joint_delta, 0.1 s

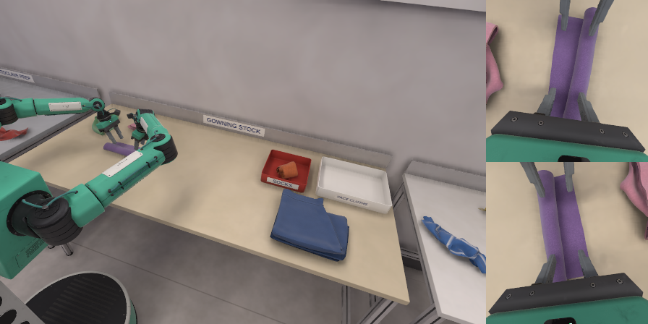R joints 97 20 -103 69 -66 67 -45, 722 -42 64, 1 36 -93, 100 -3 0, 45. L joints 97 25 -103 69 -64 69 -54, 727 99 65, -1 -36 -93, -100 3 0, 44. Torso joints 530. Base. Camera -236 -860 901, 76 18 -62, 29 -96 7

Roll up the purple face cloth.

R513520493551472463526503 L512522494554470459524503 B500500500
